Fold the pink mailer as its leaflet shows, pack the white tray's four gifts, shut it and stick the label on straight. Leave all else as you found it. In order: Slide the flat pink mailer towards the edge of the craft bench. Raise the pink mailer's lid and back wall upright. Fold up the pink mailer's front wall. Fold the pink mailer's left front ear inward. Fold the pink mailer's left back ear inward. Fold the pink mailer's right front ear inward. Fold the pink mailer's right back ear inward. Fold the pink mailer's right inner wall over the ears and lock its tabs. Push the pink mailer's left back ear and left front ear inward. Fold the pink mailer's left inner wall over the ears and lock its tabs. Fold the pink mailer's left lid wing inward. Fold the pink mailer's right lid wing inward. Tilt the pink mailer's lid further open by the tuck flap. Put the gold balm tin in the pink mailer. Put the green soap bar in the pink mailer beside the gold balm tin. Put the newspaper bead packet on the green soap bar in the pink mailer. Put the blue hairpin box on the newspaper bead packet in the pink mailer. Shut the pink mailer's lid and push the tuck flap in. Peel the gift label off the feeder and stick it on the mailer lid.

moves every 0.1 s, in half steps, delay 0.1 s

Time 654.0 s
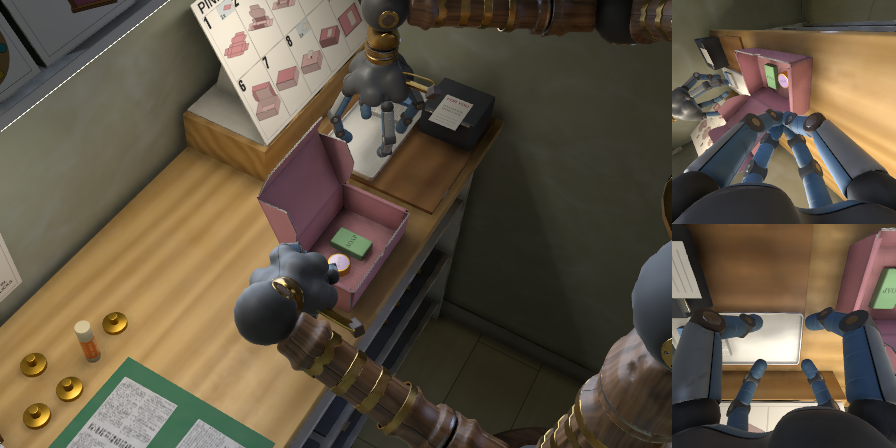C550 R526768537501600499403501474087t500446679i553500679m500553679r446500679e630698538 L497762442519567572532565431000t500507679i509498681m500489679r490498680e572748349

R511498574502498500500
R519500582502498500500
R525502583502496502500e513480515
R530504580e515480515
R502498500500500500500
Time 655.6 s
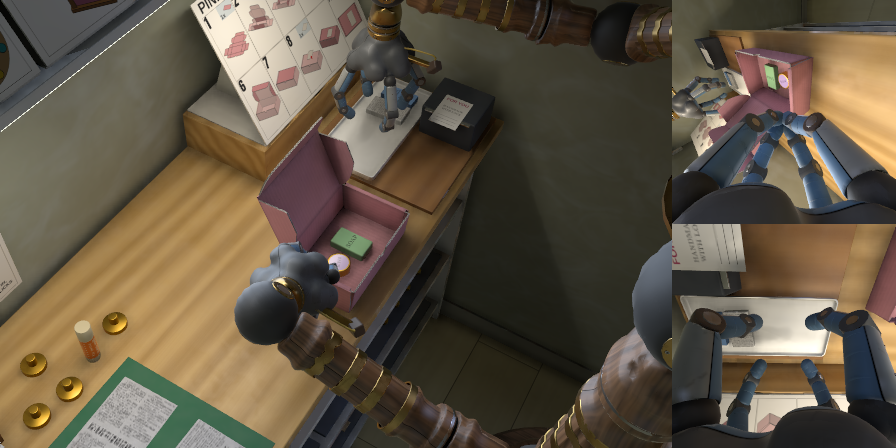C550 R528768553500600499404500472087t500446679i553500679m500553679r446500679e629706532 L497762442519567572532565431000t500507679i509498680m500489679r490498680e572748349

Re478538461
Re476536460
Re474532460
Re473528462
Re473526464
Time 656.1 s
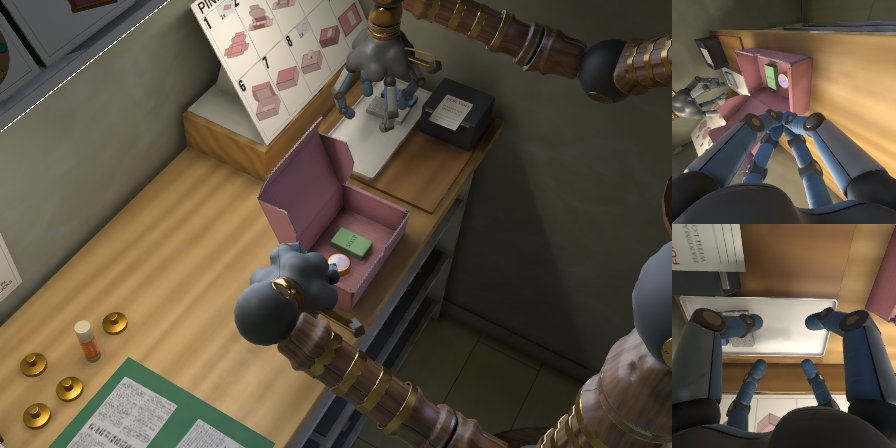C550 R528768553500600499404500472087t500446679i553500679m500553679r446500679e624717520 L497762442519567572532565431000t500507679i509498681m500489679r490498680e573748349

Re473522464
Re473520464
Re473518466
Re474516468
hold
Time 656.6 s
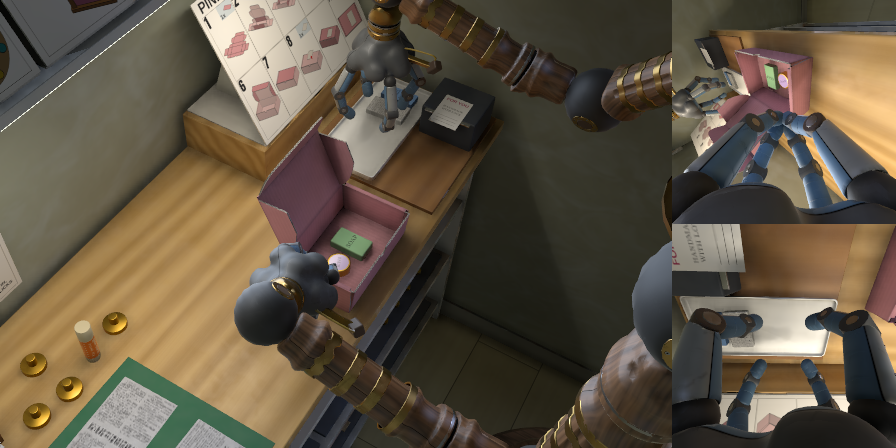C550 R528768553500600499404500472087t500446679i553500679m500553679r446500679e618724510 L497762442519567572532565431000t500507679i509498681m500489679r490498680e572748349

hold
hold
R508506520
R514514542502498500500
R518518549
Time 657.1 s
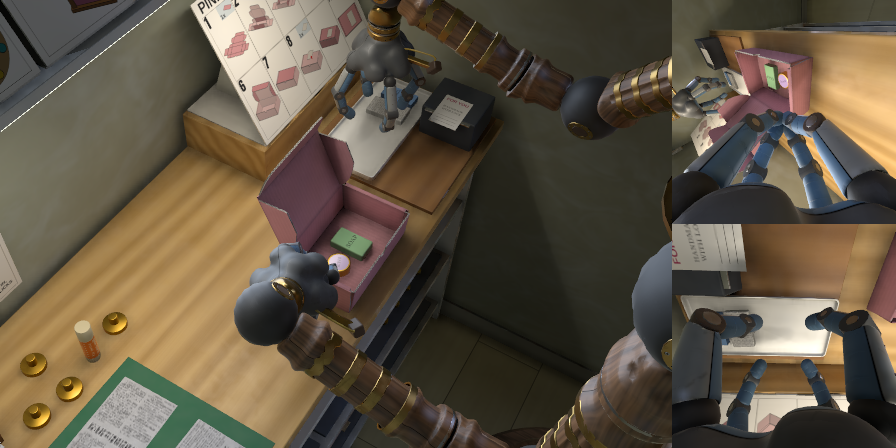C550 R529769555501600499404500472087t500446679i554500679m500553679r446500679e617725508 L497762442519567572532565431000t500507679i509498680m500489679r490498680e572748349

R519520547502498500500
R520522541502498500500
R519524537
R521528535502498500500
R520528533
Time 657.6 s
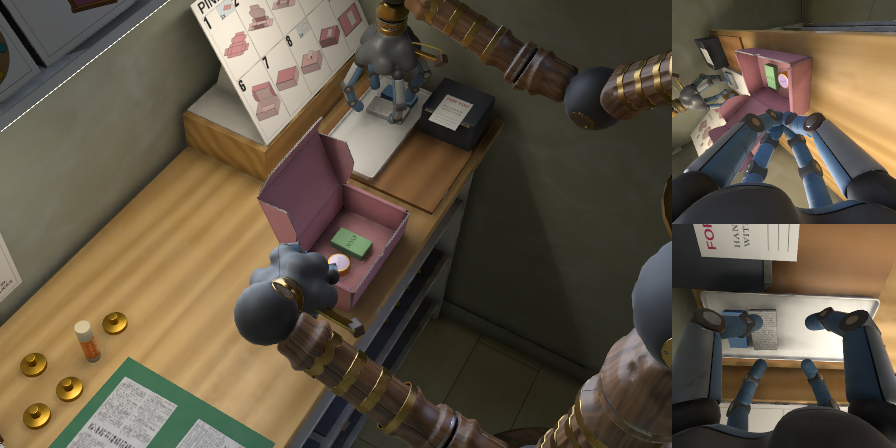C550 R534775567501600500404501470087t500446679i554500679m500553679r446500679e619723511 L497762442519567572532565431000t500507679i509498681m500489679r490498680e573748349

R512516519
R505504505
hold
hold
hold
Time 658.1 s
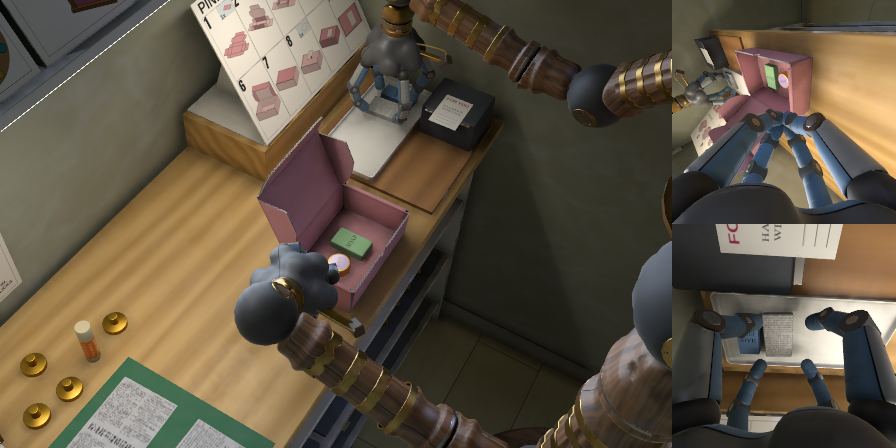C550 R536780572501600500405501470087t500446679i554500679m500553679r446500679e620723512 L497762442519567572532565431000t500507679i509498681m500489679r490498680e573748349

hold
R501504496
R499510494
R499512494
R499510494
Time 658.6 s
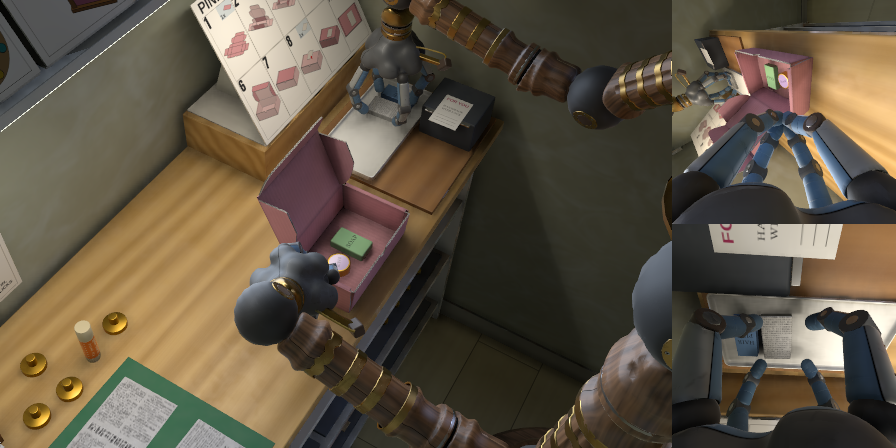C550 R536781572501600500405501470087t500446679i553500679m500553679r446500679e620723512 L497762442519567572532565431000t500507679i509498681m500489679r490498680e572748349

R499512496
R501512496
hold
hold
hold
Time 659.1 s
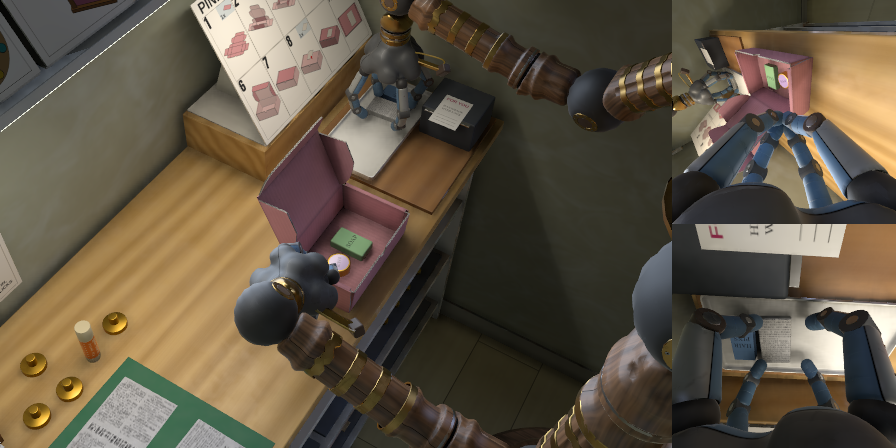C550 R536784572500600501405501470087t500446679i554500679m500553679r446500678e620724511 L497762442519567572532565431000t500507679i509498681m500489679r490498680e572748349

R498502491
R497502485
R495500483
R494500480r501501501
R492500480
R494502482
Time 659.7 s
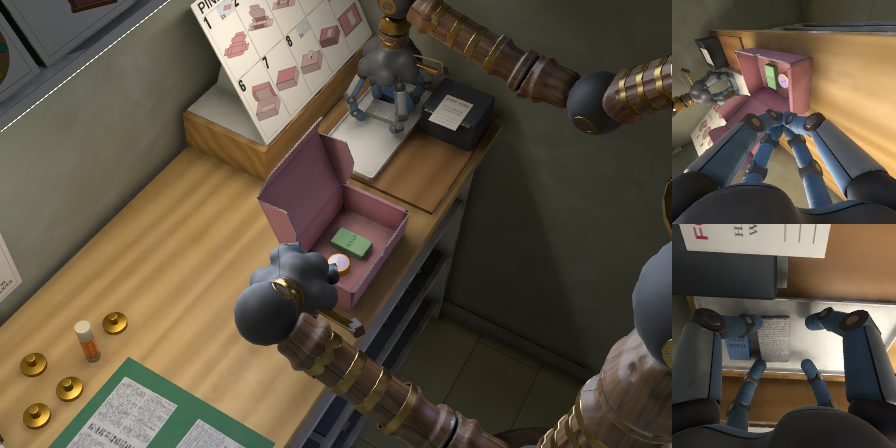C550 R535784569500600501405501470087t500446679i554500679m500553679r445499679e620724510 L497762442519567572532565431000t500507679i509498681m500489679r490498680e572748349

Rr501502500
R501502494r501502500
hold
hold
R500502492
R498502489
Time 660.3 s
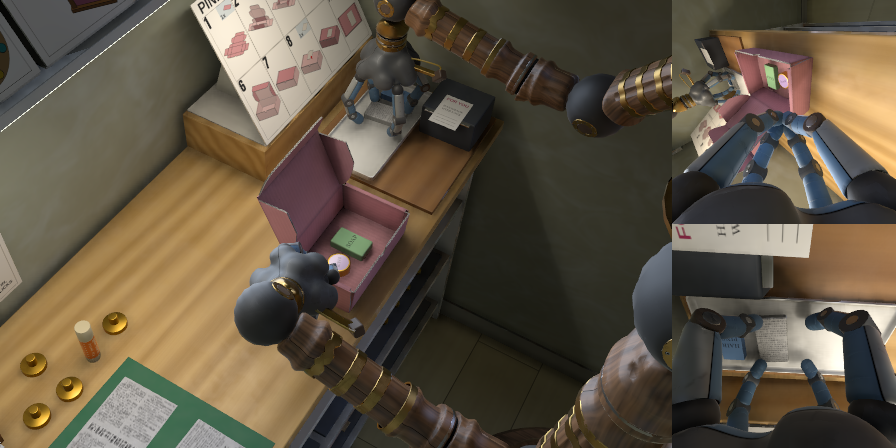C550 R534784567500600501405501470087t500446679i553500679m500553679r446500679e620725509 L497762442519567572532565431000t500507679i509498681m500489679r490498680e572748349

R499504487498498500500
R499504487
hold
hold
R501504496r501501501
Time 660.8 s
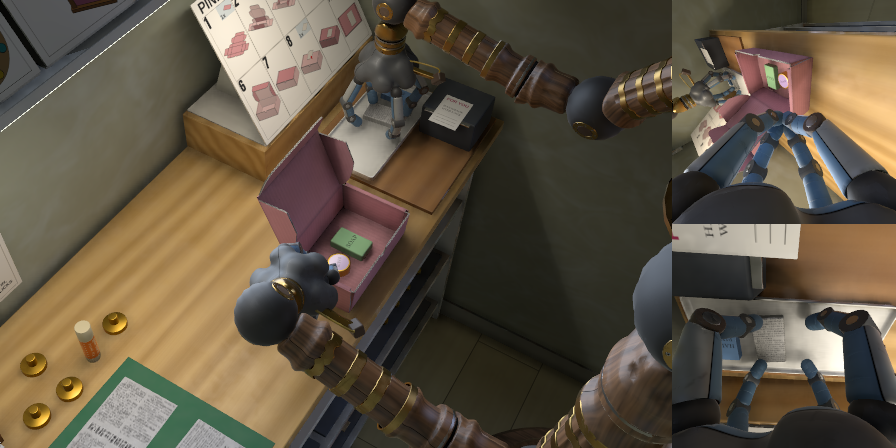C550 R533784565500600502405501469087t500446678i553500679m500553679r446500679e620725508 L497762442519567572532565431000t500507679i509498681m500489679r490498680e572748349

Rt500500501
R501502496
R501496496
R503490497
R505488503498498500500
R509490508498496500500r500499499
R510494512t500500499
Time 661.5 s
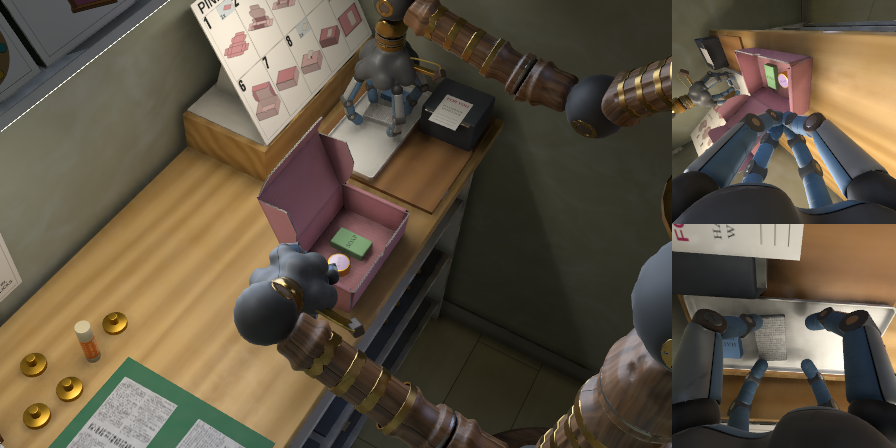C550 R533783566501600501405501468087t500446679i553500679m500553679r447501680e619725509 L497762442519567572532565431000t500507679i509498681m500489679r490498680e572748349

R509496514500496500500
R509500514r499500500
R510506512500498500500
R507508508
R502510502
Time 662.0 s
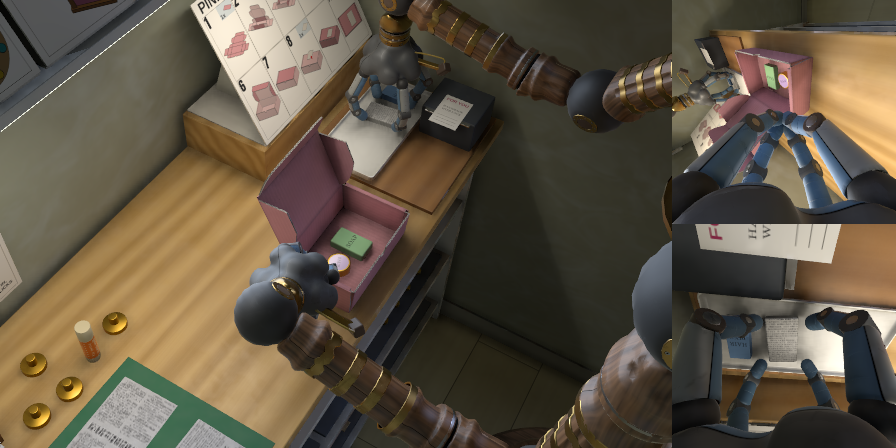C550 R536783570501600500406501466087t500446678i553500679m500553679r447500679e620724511 L497762442519567572532565431000t500507679i509498680m500489679r490498680e572748349

R500514498
R503516497
R503510497
hold
hold
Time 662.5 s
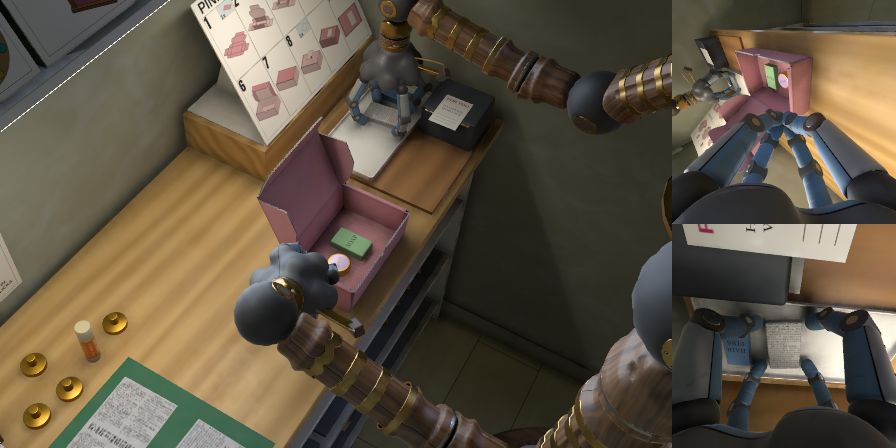C550 R536787570501600500406501466087t500446678i553500679m500553679r447500679e620724510 L497762442519567572532565431000t500507679i509498681m500489679r490498680e572748349

R501500496
Rt500502500i497500500m500497500r503500500
R503500497t500508500i492500500m500492500r508500500
R503500497t500511500i488500500m500489500r512500500
Rt500504500i497500500m500497500r503500500
Rt500501499i495500498m500496498r504500498
Rt500505497i490499496m500490496r510500496
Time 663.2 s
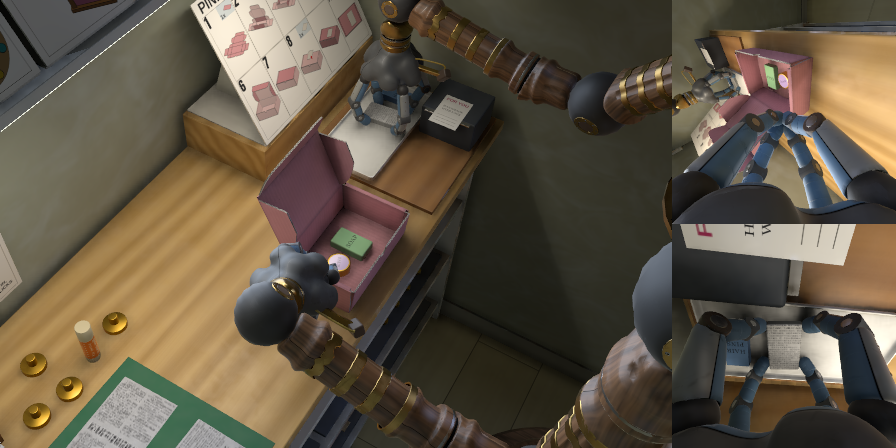C550 R536787570500600500406500466075t500453679i547501679m500548679r453500679e620725510 L497762442519567572532565431000t500507679i509498681m500489679r490498680e572748349

Rt500508497i486499495m500486495r514501495
Ri488499496r512501496
Rt500507498i491497498m497491498r509503498
Rt500507498i494496498r506503498
Rm496491498
R500496498i494494498r506504498
R499488496m496491497
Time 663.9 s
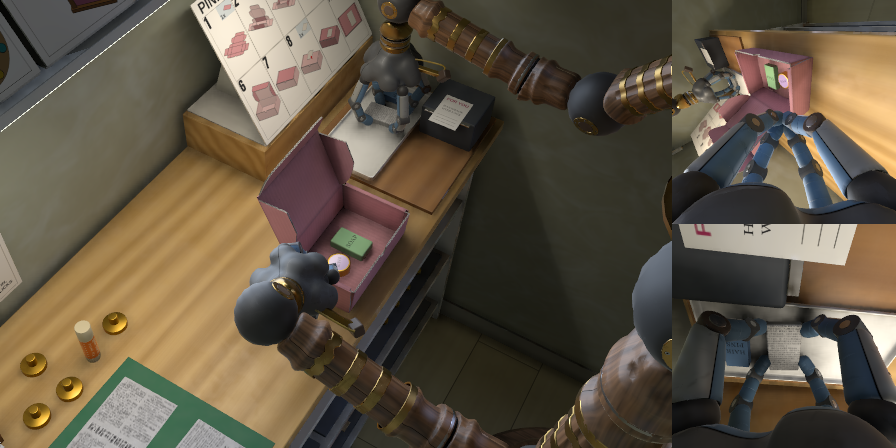C550 R536787570501600500406501466069t500455678i541502677m502543677r459498677e620725510 L497762442519567572532565431000t500507679i509498681m500489679r490498680e572748349

R499478496
R499476494
R499478494i495493498m495491497r506505498
R496480491
R496480491
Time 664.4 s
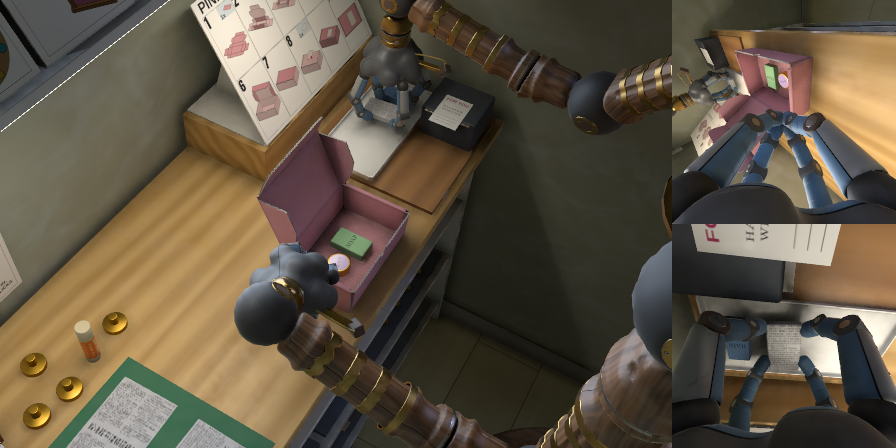C550 R536783569501600500406501466069t500455678i541502677m502543677r459498677e620724510 L497762442519567572532565431000t500507679i509498681m500489679r490498680e572748349

R497488493t500508497i494492498m494491497r506506498
hold
hold
R500496498
Ri495491498m493491497r506506498
hold
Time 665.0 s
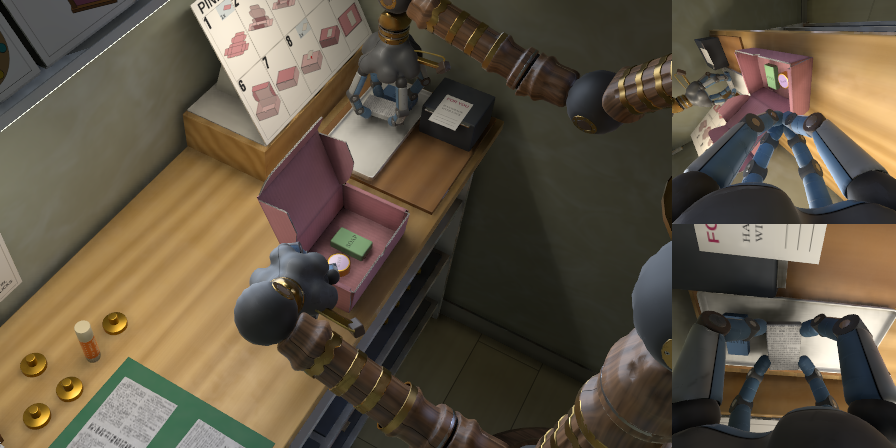C550 R535781568501600500406501466069t500455677i541501677m502543677r459498677e620724510 L497762442519567572532565431000t500507679i509498681m500489679r490498680e572748349

R497488487500502500500
R485470464500504500500
R478460448502504500500
R479464444502504502500
R482472441501504504500
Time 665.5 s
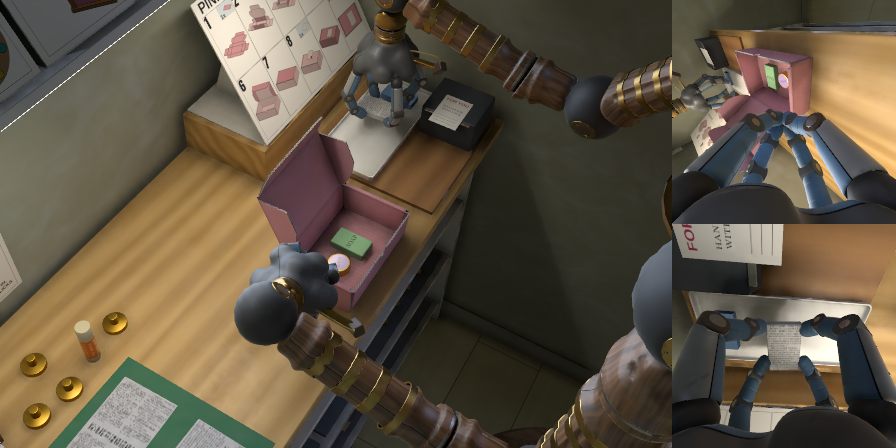C550 R531775561500600501405500468069t500454677i541501677m502543677r459498677e619725508 L497762442519567572532565431000t500507679i509498681m500489679r490498680e572748349

R483476435501504504500m492491497r506507498
R484480431503504507500
R486482430505506507500
R492486431505506507500
R502490433503504507500
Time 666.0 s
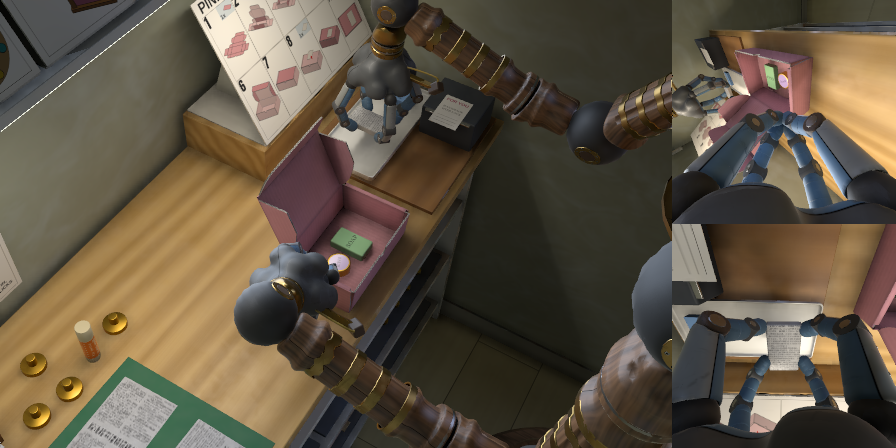C550 R527769543494600504404495473069t500455677i541501677m501543677r459498677e620731499 L497762442519567572532565431000t500507679i509498681m500489679r490498680e572748349

R512492435503502507500
R522496435m491491497r506508498
R530498435501500504500
R538496435501500504500
R540496435502500502500
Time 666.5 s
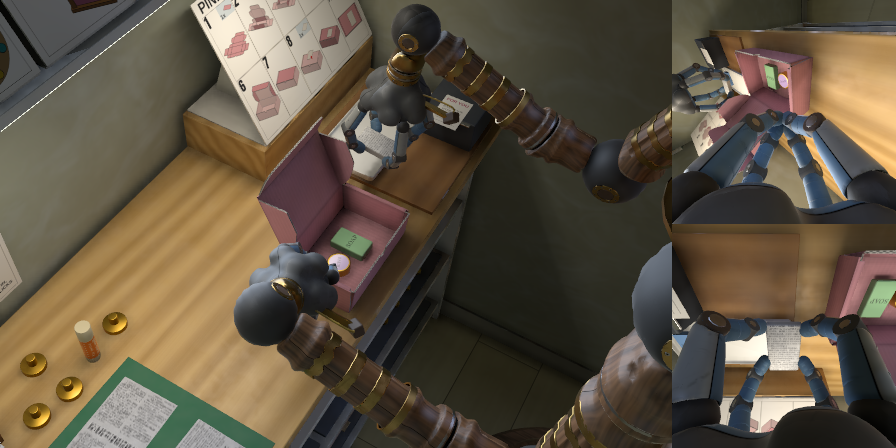C550 R532768525488599507404490474069t500455677i541501677m501543677r459499677e626739484 L497762442519567572532565431000t500507679i509498681m500489679r490498680e572748349

R538498436502500502500
R529498441502500502500
R516498444502500502500
R499498445502500502500
R484498441503500503500
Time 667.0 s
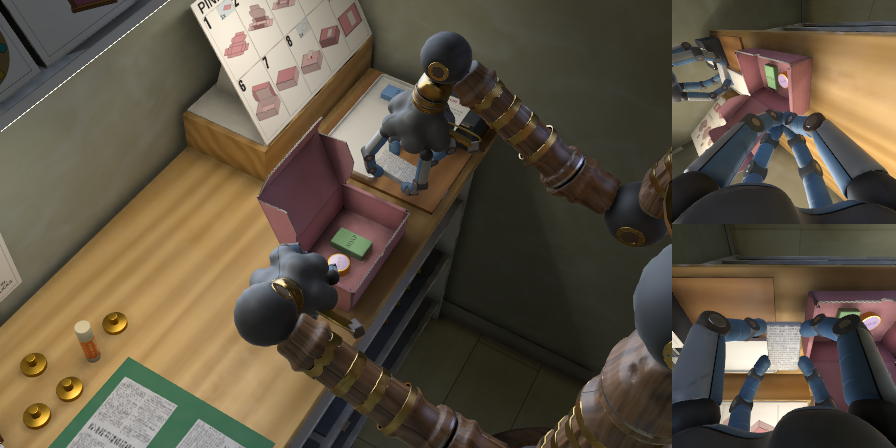C550 R539767508485598509404487474069t500455677i541501677m501543677r459499677e633746466 L497762442519567572532565431000t500507679i509498681m500489679r490498680e572748349

R472498439
R465498435502500502500
R462500439e487496514
R461504441
R460508449497498497500
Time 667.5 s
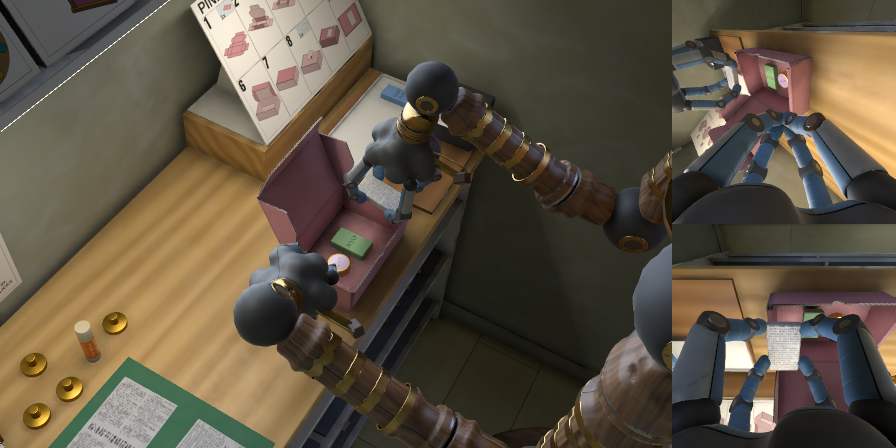C550 R529767492483598511404486474069t500455677i541501677m501543677r459499677e631746463 L497762442519567572532565431000t500507679i509498681m500489679r490498680e572748349

R457514454495498495500
R460526467494500491500
R465544482489500485500
R474556497487500483500
R487562505487500483500
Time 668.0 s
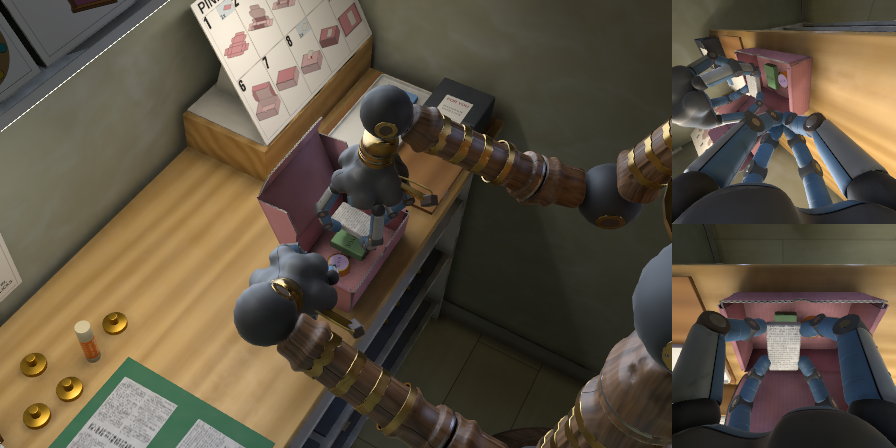C550 R519776483493600505403495475069t500455677i541501677m501543677r459499677e621742472 L497762442519567572532565431000t500507679i509498681m500489679r490498680e572748349

R497554505490500488500
R502534502
R504516499
hold
hold
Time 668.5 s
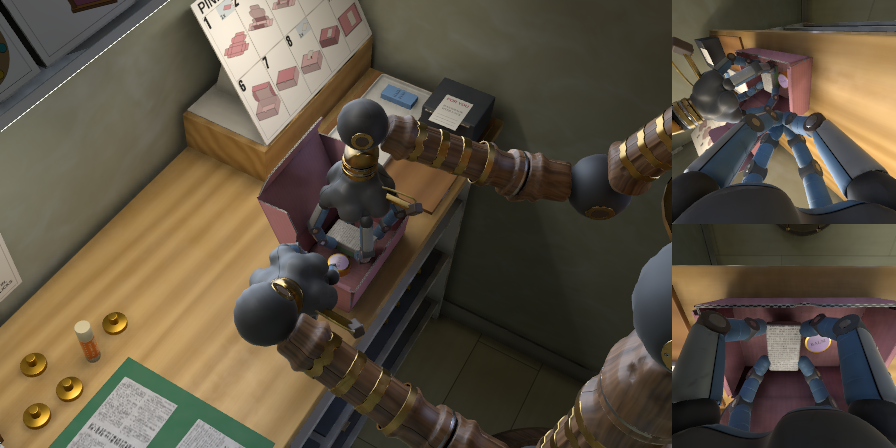C550 R518786483501600500403501475069t500455677i541501677m501543677r458499677e617740476 L497762442519567572532565431000t500507679i509498681m500489679r490498680e572748349

hold
hold
R502504500
R502506500t500506498i496496499m496493498r505504499
Rt500502500i499498500m498498500r502502500
Rt500499500i501500500m500501500r499500500
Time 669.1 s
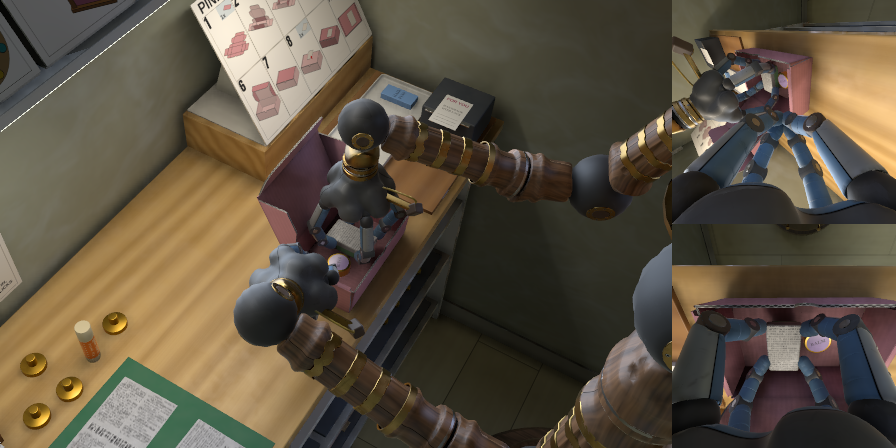C550 R518786483500600500403500475069t500455677i541501677m501543677r458498677e617740476 L497762442519567572532565431000t500507679i509498680m500489679r490498680e572748349

Rt500499500r498500500
R502506498t500498500i502499500m499502500r498501500
Rt500498500i502499500m499502500r497501500
Rt500496500i504499500m499504500r496501500
Rm499504500
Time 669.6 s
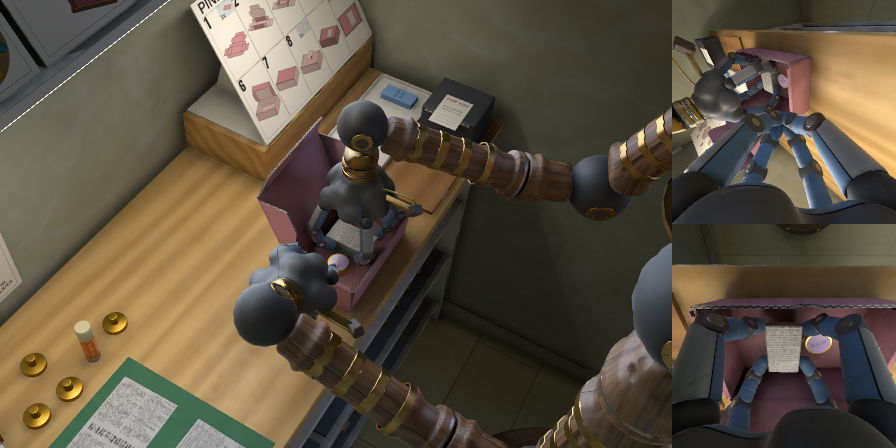C550 R517787483501600500403501475074t500452678i544502677m502546678r456498677e617740475 L497762442519567572532565431000t500507679i509498681m500489679r490498680e572748349

Rm499502500
Ri504499500m499502500r496501500
R502496500t500500501i504499501m499503501r496501501
R502484500t500499501i504499502r496501501
R502472498502500502500i503500502
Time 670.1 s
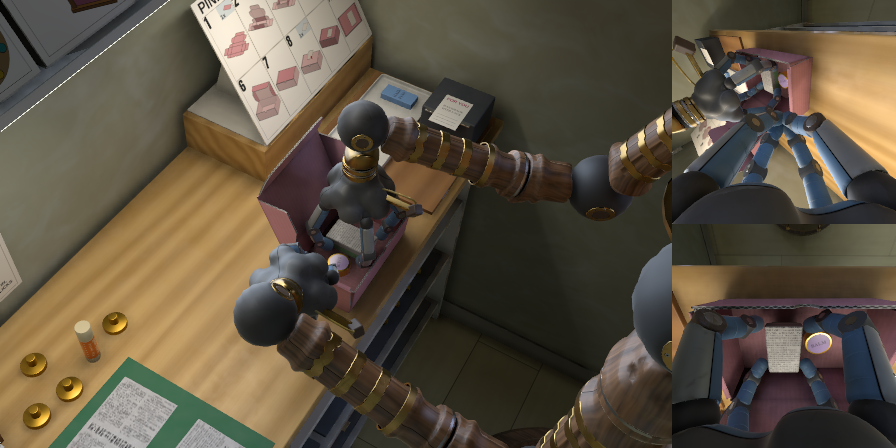C550 R518786483501600500403501475082t500448678i550500677m500551678r450499678e618740475 L497762442519567572532565431000t500507679i509498681m500489679r490498680e572748349

R503468497503500505500i502500501m500502501r498501501
R505468495504500509500
R507468495506500511500m500501500
R507472495508500512500
R505482497
